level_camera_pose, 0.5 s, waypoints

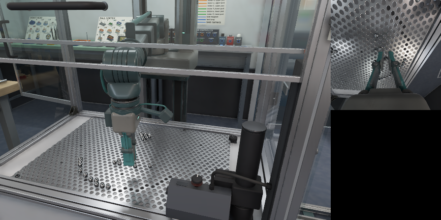R -89 336 486, 0 100 0, -9 0 -100, 11. Camera 382, 0 39 92, 100 0 0
R478584372500600500491500400011

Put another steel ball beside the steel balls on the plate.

R488584405500600500507500400009
